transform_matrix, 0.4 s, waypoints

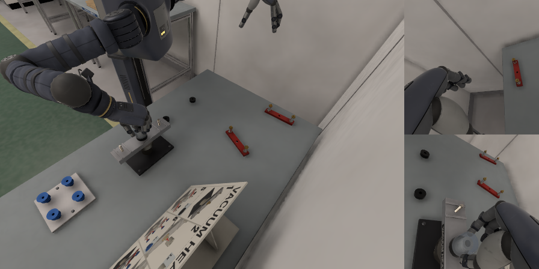R 222 -507 128, 0 0 -100, 83 55 0, 18, tips 11 22 125, 16 66 125, 7 45 69, -10 41 63, -22 40 56. L 523 -84 313, 0 0 -100, -100 0 0, 96, tips 15 12 123, 21 -106 124, 4 -106 125, -13 -107 122, -28 -104 102. Base. Camera 487 -830 587, -12 61 -78, 97 23 3
right matrix: -0.552 0.834 0.000 0.222 0.834 0.552 0.004 -0.507 0.003 0.002 -1.000 0.128; gripper: 0.018; thumb: 0.011 0.022 0.125; index: 0.016 0.066 0.125; middle: 0.007 0.045 0.069; ring: -0.010 0.041 0.063; little: -0.022 0.040 0.056
left matrix: 0.001 -1.000 -0.001 0.523 -1.000 -0.001 0.001 -0.084 -0.001 0.001 -1.000 0.313; gripper: 0.096; thumb: 0.015 0.012 0.123; index: 0.021 -0.106 0.124; middle: 0.004 -0.106 0.125; ring: -0.013 -0.107 0.122; little: -0.028 -0.104 0.102
base: 0.000 0.000 0.000

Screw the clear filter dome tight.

right matrix: -0.551 0.834 -0.001 0.221 0.834 0.551 0.003 -0.506 0.003 0.001 -1.000 0.128; gripper: 0.026; thumb: 0.011 0.018 0.125; index: 0.018 0.071 0.126; middle: 0.007 0.045 0.068
left matrix: 0.001 -1.000 0.000 0.523 -1.000 -0.001 0.000 -0.084 0.000 0.000 -1.000 0.313
